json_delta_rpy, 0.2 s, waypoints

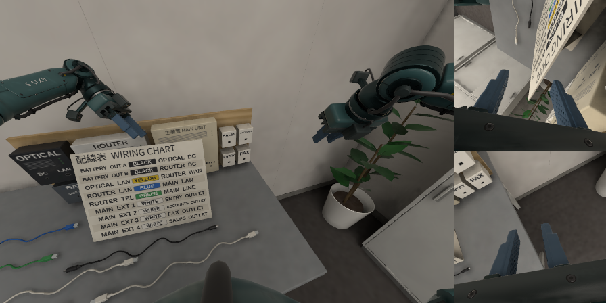R 466 -292 1110, 52 -1 -85, 0 -100 0, 30. L 535 251 1099, -27 -62 -73, 88 16 -46, 56. Base. Camera 116 -4 1333, 80 -4 -60, -5 -100 0

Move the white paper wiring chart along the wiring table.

{"right": {"position": {"x": 0.0, "y": 0.1, "z": 0.2}}, "left": {"position": {"x": 0.0, "y": 0.0, "z": -6.0}, "rotation": {"roll": 0.3, "pitch": -0.2, "yaw": -0.3}}, "base": {"forward": -0.4, "left": 0.0, "turn_left": 0.0}}
